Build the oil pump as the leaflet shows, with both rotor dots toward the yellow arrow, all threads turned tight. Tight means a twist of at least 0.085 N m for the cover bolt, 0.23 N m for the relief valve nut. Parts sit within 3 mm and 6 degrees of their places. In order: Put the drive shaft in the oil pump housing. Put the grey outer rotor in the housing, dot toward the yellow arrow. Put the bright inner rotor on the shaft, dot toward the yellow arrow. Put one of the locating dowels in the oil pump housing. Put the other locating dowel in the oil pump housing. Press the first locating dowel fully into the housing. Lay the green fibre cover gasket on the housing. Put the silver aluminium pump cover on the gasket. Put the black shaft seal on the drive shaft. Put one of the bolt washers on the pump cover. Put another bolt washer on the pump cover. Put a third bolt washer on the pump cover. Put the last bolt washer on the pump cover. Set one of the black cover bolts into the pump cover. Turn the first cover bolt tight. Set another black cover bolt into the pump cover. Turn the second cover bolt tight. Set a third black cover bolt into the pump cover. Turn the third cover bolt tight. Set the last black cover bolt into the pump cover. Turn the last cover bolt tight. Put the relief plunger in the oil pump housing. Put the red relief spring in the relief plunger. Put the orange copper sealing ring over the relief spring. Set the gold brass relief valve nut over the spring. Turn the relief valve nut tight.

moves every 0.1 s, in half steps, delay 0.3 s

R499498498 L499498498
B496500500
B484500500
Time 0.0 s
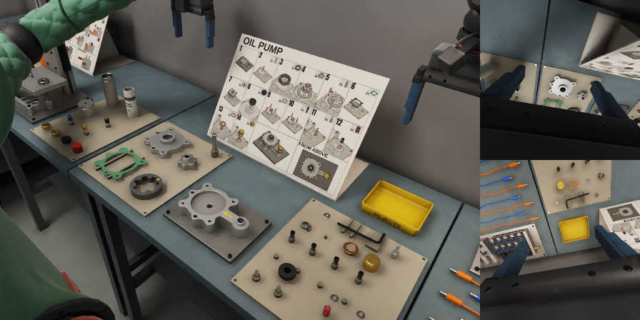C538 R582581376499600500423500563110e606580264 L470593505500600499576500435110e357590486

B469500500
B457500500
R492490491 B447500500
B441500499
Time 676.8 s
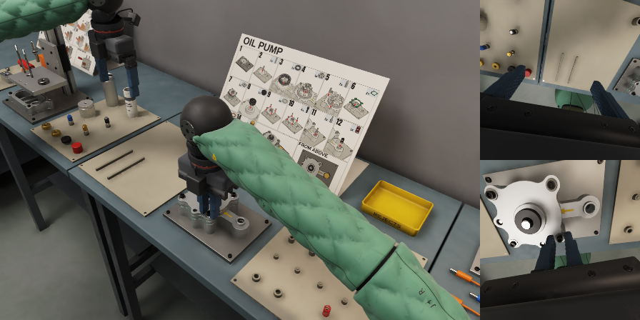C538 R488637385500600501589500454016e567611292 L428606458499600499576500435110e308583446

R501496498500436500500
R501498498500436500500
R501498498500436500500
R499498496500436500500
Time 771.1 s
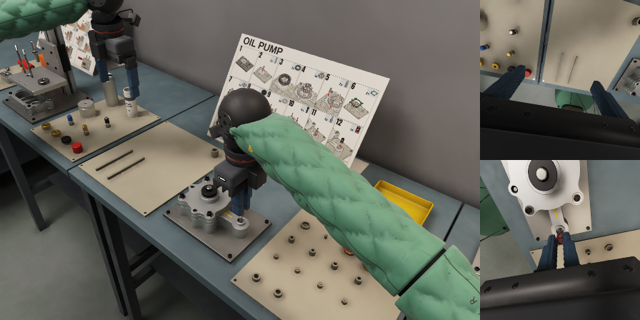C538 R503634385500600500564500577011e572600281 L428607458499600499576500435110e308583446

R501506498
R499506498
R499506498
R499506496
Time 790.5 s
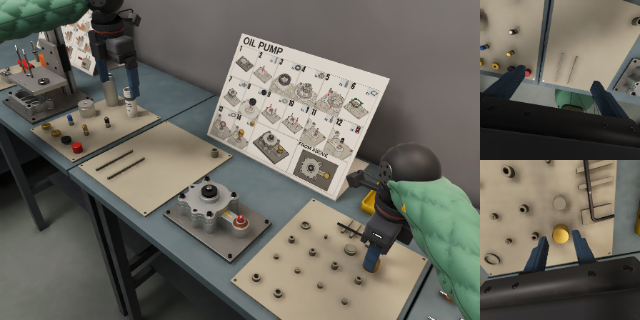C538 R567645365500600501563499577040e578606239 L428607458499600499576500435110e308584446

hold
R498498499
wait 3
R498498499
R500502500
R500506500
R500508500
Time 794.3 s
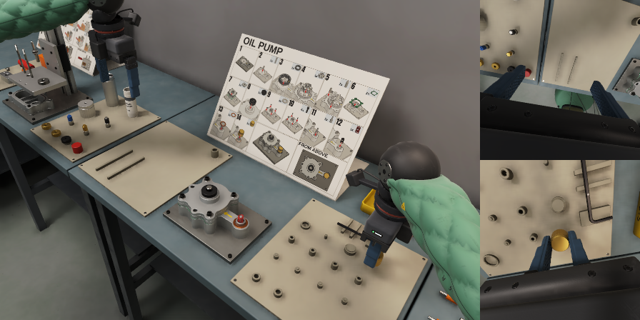C538 R567642366500600501564500577028e578604240 L428607458499600499576500435110e308584446

R430480519
R423488521
R419490522
R423490521e496498551
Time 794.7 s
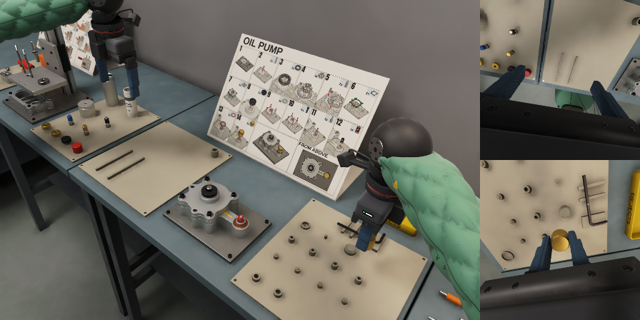C538 R558634369500600501564500577028e578602245 L428607458499600499576500435110e308584446

R421490521e495496553 Le512504503
R423492521
R424496519
R425488522
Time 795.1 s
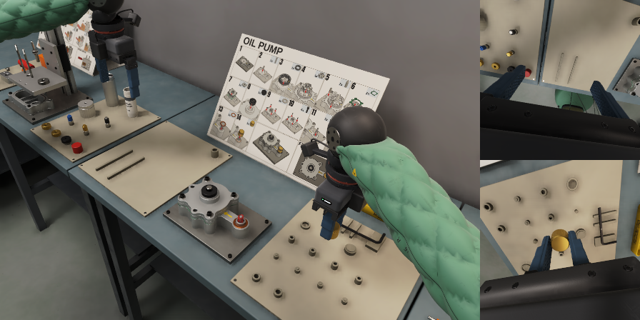C538 R542633374500600501564500577028e578601254 L429606458499600499576500435110e308583446

R421492521
R423492521
R423492521
R425492520
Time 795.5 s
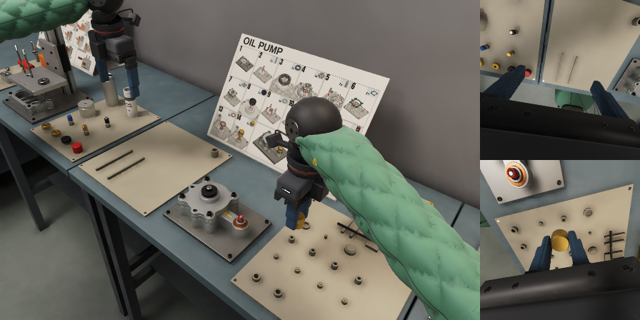C538 R526632378500600500563500577028e576601264 L428607458499600499576500435110e308584446

R430494517
R437496515
R451504511e488502540
R469512508
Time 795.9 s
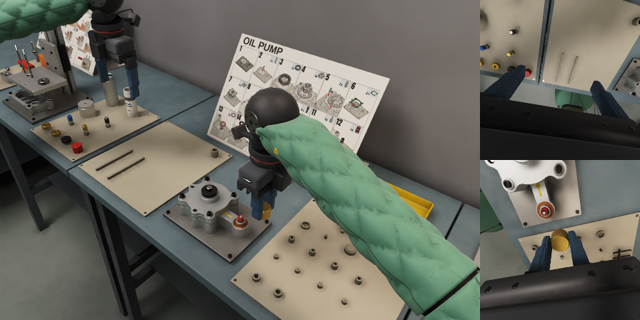C538 R511631383500600500564500577028e574601276 L428607458499600499576500435110e308584446

R487514502
R496512499
R499506498
hold
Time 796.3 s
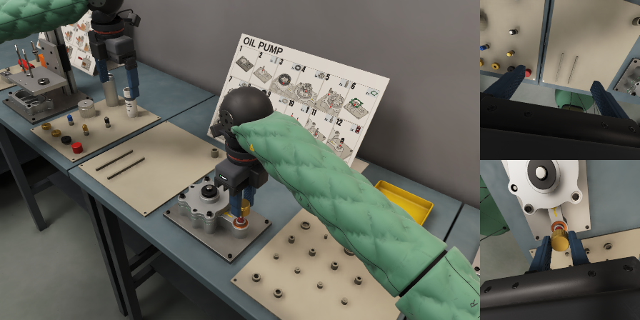C538 R503633385500600501564500577028e572601281 L428607458499600499576500435110e308584446

hold
hold
hold
hold
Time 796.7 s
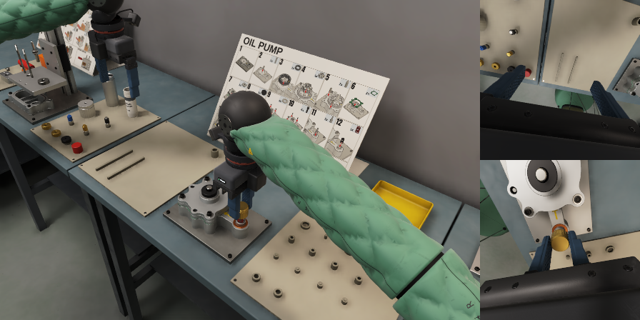C538 R503635385500600501563500577028e572602281 L428607458499600499576500435110e308584446

hold
R501496496
hold
R501498496
R501498496
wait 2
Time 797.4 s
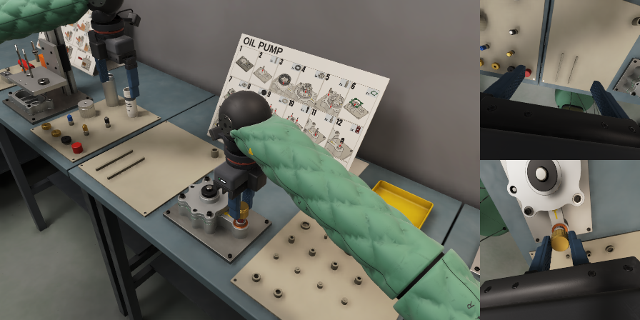C538 R503635385500600501563500577028e572602281 L428607458499600499576500435110e308584446

hold
R501498498
R501500498
R499504498
R499504498
R499504498
R499502498
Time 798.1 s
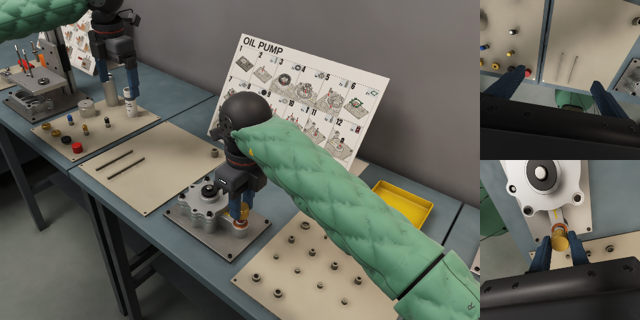C538 R503635385500600501563500577028e572602281 L428607458499600499576500435110e308584446

R499504498
R501504498
R501504498
R501504496
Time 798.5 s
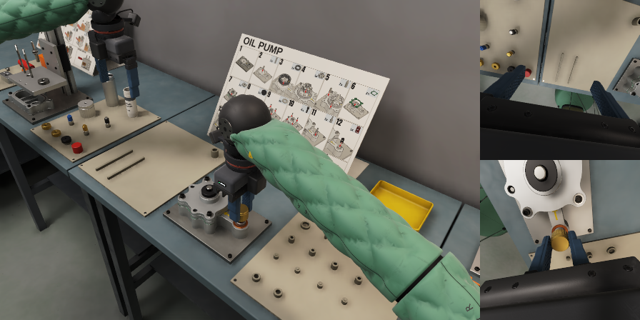C538 R503636385500600501564500577028e572603281 L428607458499600499576500435110e308584446

R499504496
R501504498
R501502498
R501504498
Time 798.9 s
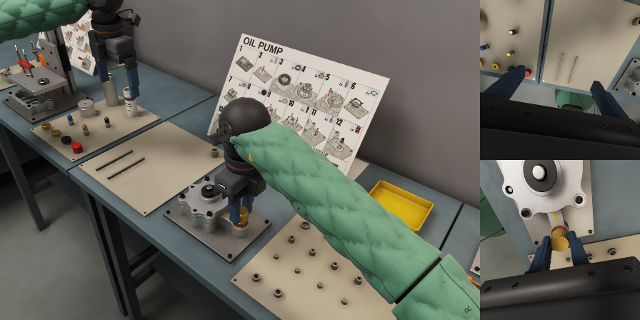C538 R503638385500600500563500577028e572604280 L428607458499600499576500435110e308584446

R499504498
R501496498
hold
hold
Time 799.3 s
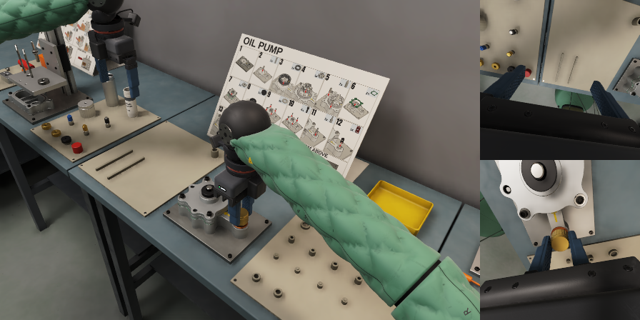C538 R503639385500600501563500577028e572604280 L428607458499600499576500435110e308584446

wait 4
R501498498500512500500
R501500498500528500500
R501500498500538500500
R501502498500538500500
R501500498500538500500
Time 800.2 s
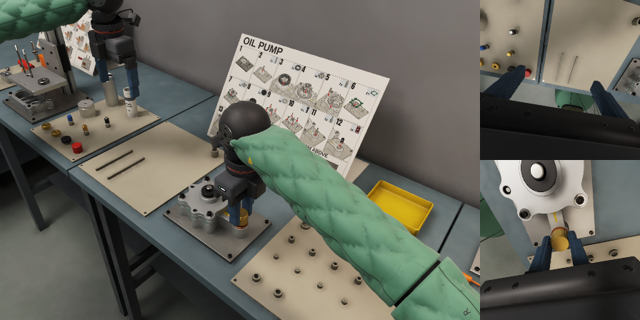C538 R503639385500600501568500574028e572604281 L428607458499600499576500435110e308584446

R501500498500540500500
R501500498500540500500
R501500498500540500500
R501500498500538500500
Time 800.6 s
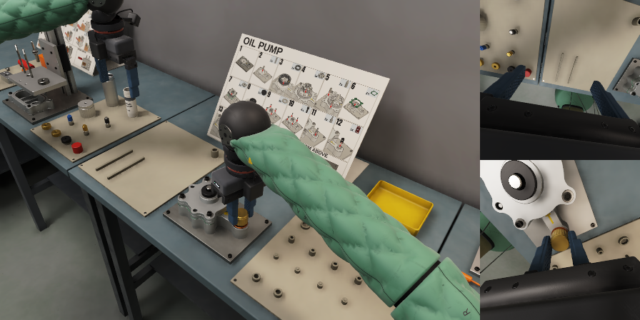C538 R504639385500600501585500553028e572604281 L428607458499600499576500435110e308584446

R501498498500538500500
R501500498500540500500
R501500498500540500500
R501498498500538500500
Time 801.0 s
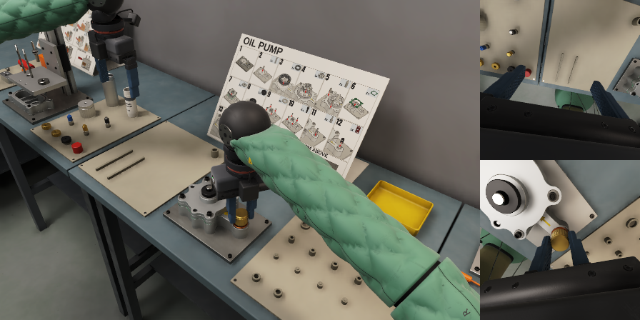C538 R504639385500600501596500527028e572604281 L428607458499600499576500435110e308584446

R501498498500538500500
R501500498500540500500
R501500498500540500500
R501498498500540500500
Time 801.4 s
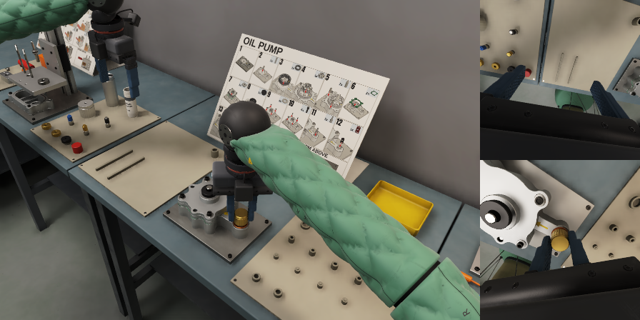C538 R504639384500600500600500500028e572605281 L428607458499600499576500435110e308584446

R501498498500538500500
R501500498500538500500
R501500498500540500500
R501500498500540500500
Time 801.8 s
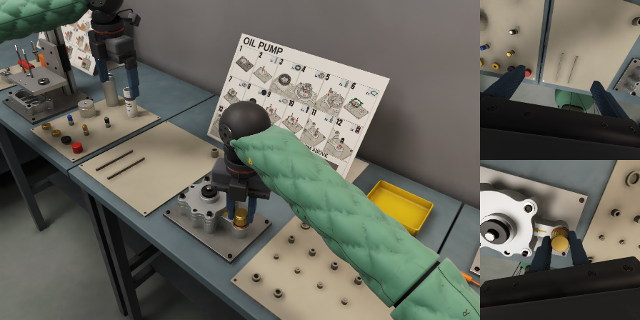C538 R504639384500600500596500472028e572605281 L428607458499600499576500435110e308584446

R501498498500540500500
R501498498500540500500
R501500498500538500500
R501500498500538500500
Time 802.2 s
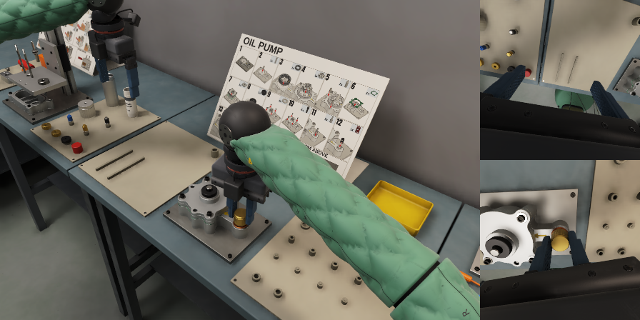C538 R504639384500600500584500446028e572605281 L428607458499600499576500435110e308584446

R501498498500538500500
R501498498500540500500
R501500496500540500500
R501500496500538500500
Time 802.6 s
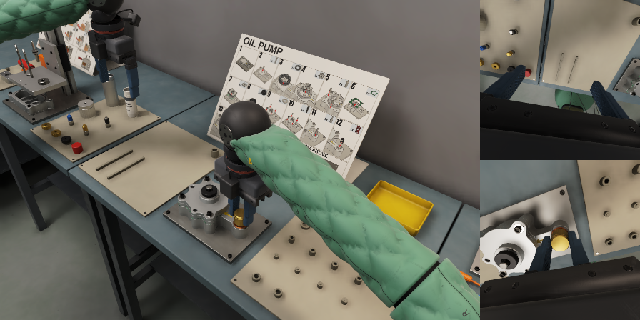C538 R504639384500600500566500425028e572605281 L428607458499600499576500435110e308584446

R501498496500538500500
R501498498500538500500
R501498498500540500500
R501500498500540500500
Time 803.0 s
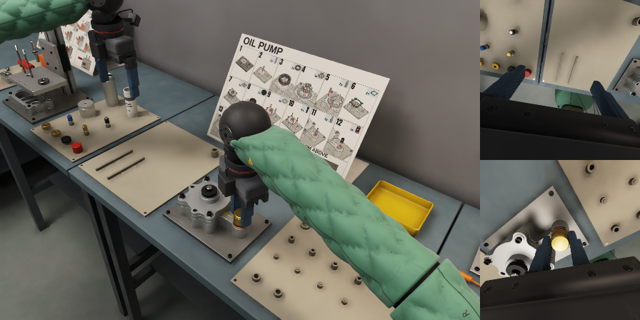C538 R504639383500600500544500410028e572605280 L428607458499600499576500435110e308584446

R501500496500540500500
R501498496500538500500
R501498496500538500500
R501500496500538500500
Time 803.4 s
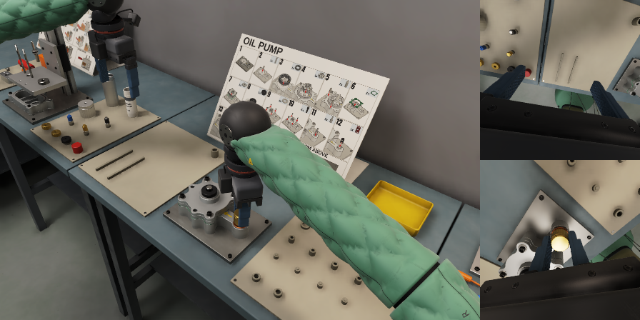C538 R504639383500600500517500401028e572605280 L428607458499600499576500435110e308584446

R501498496500538500500
R501498496500528500500
hold
hold
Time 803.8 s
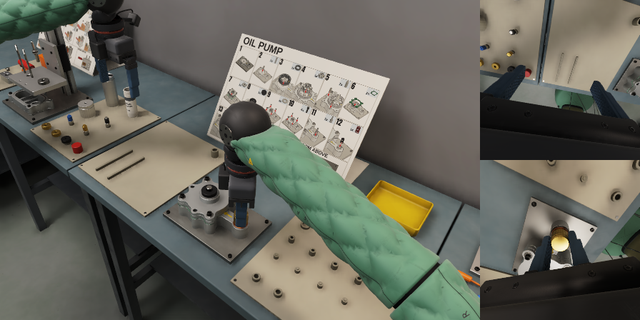C538 R504639383500600500489500401028e572605280 L428607458499600499576500435110e308584446

R501498496500500500506
hold
hold
hold
hold
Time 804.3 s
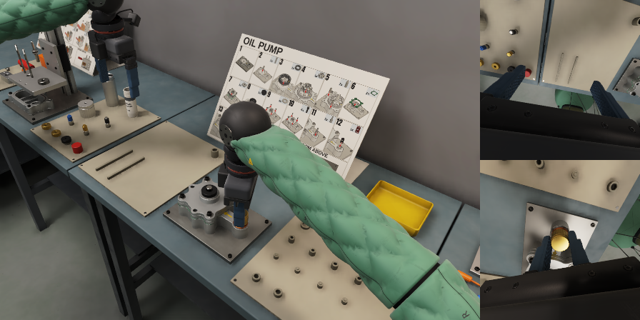C538 R503639383500600499480499402028e572605280 L428607458499600499576500435110e308584446

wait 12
R501498498500500500516
hold
hold
hold
hold
hold
hold
hold
hold
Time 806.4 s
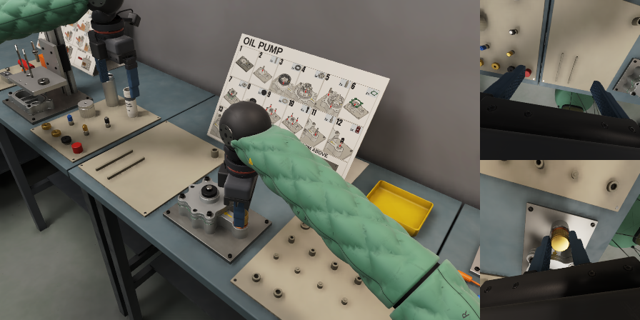C538 R504639383500600499480499402044e572606280 L428607458499600499576500435110e308584446

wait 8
R499496496500490500500
R499496496500466500500
R501498498500446500500
R501498498500438500500
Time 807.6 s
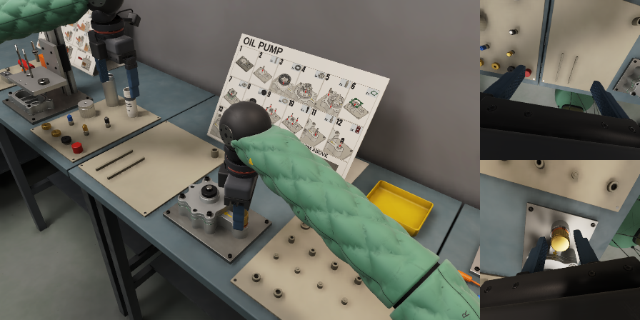C538 R503639383500600499482499402044e572605281 L428607458499600499576500435110e308584446

R499498498500434500500
R499496498502434501500
R501498498502436501500
R501498496500436500500
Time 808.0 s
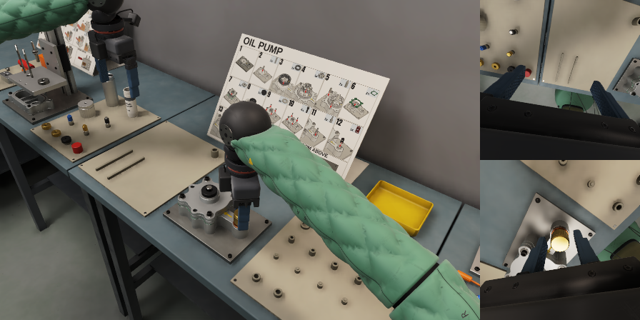C538 R504639383500600499524499403044e572606281 L428607458499600499576500435110e308584446

R501498496500436500500
R499496498500434500500
R499496498500436500500
R501496498500436500500
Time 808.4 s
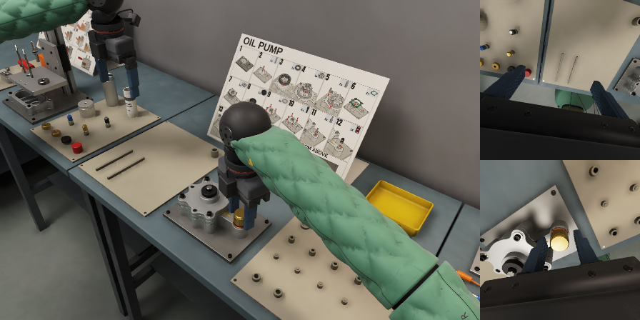C538 R504639383500600500565499424044e572607281 L428607458499600499576500435110e308584446

R501498498500434500500
R501498498500434500500
R499498498500436500500
R499498498500436500500
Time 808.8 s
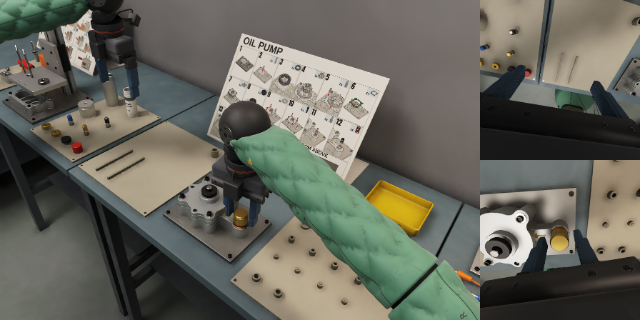C538 R504639384501600500592499461044e572607281 L428607458499600499576500435110e308584446

R499498498500436500500
R501496498502436501500
R501496498501436502500
R501498498499436502500
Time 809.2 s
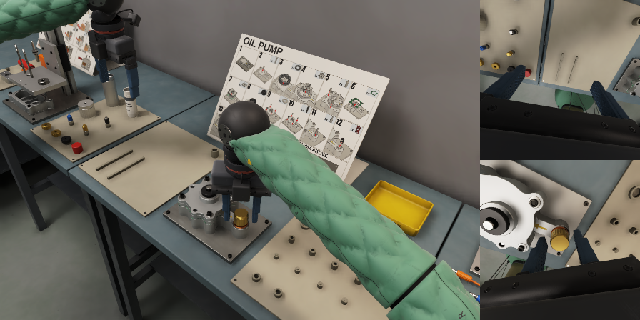C538 R504639384501600500600499507044e572607281 L428607458499600499576500435110e308584446

R501498498500436500500
R501498498500436500500
R499498498500436500500
R499498498500436500500
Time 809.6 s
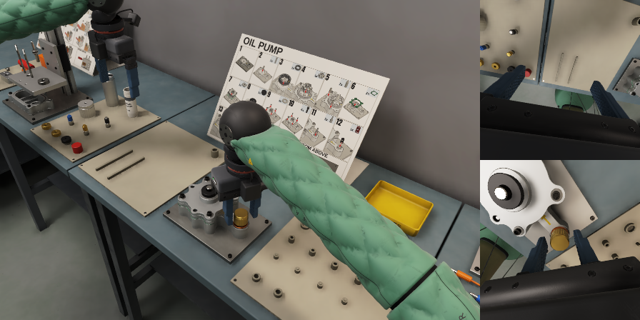C538 R504639385500600500586500551044e572608281 L428607458499600499576500435110e308584446

R501498498500434500500
R501496496500434500500
R501496496500436500500
R501496496500446500500
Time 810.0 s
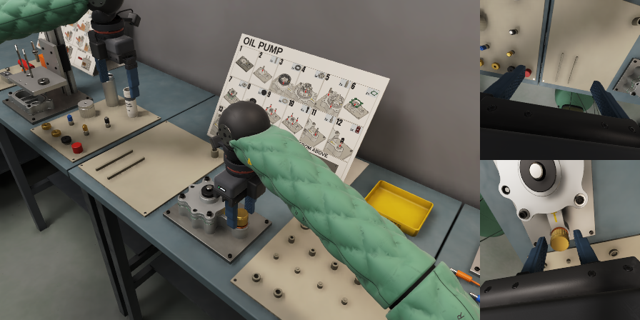C538 R503639385500600500554500584044e572608281 L428607458499600499576500435110e308584446

R501498498500470500500
hold
hold
hold
